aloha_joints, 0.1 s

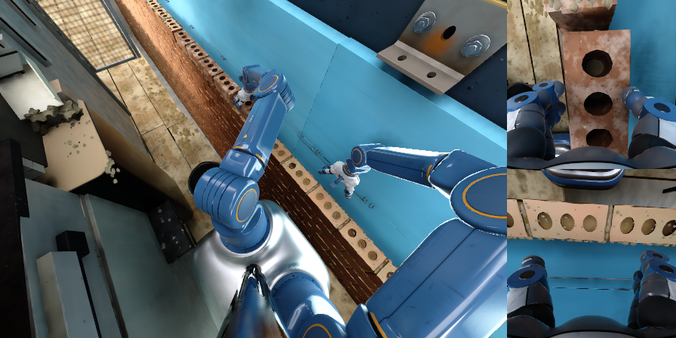R joints -21 61 7 97 -41 39 -30, 444 61 657, 0 0 -100, 0 100 0, 115, tips 0 -72 116, 15 70 117, -15 70 117. L joints 25 76 -71 57 59 44 104, 417 697 621, 3 34 -94, 100 -3 2, 72, tips 0 49 116, 15 -42 118, -17 -48 118. Torso joints 4. Camera 16 49 1317, 25 35 -90, 82 -57 0
[0.430, 1.320, -1.246, 0.992, 1.029, 0.760, 1.823, 0.63, 0.000, 0.049, 0.116, 0.015, -0.042, 0.118, -0.017, -0.048, 0.118, -0.365, 1.068, 0.115, 1.685, -0.709, 0.673, -0.519, 1.00, 0.000, -0.072, 0.116, 0.015, 0.070, 0.117, -0.015, 0.070, 0.117, 0.004]

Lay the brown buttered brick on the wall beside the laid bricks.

[0.465, 1.344, -1.275, 0.908, 1.000, 0.804, 1.879, 0.92, 0.000, 0.067, 0.115, 0.015, -0.063, 0.118, -0.016, -0.063, 0.118, -0.365, 1.068, 0.115, 1.684, -0.709, 0.674, -0.519, 1.00, 0.000, -0.072, 0.116, 0.015, 0.070, 0.117, -0.015, 0.070, 0.117, 0.004]
